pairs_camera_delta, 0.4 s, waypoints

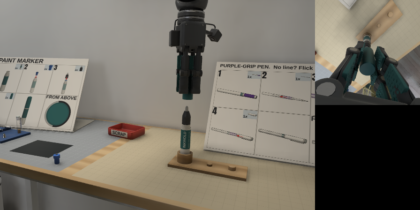R 76 -48 619, -2 98 18, 10 18 -98, 23. Camera 269, 2 -98 -18

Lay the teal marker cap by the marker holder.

position x=+83 y=+20 z=-32 rotation rx=-0.6 ry=+25.1 rz=+4.4 grip=-23
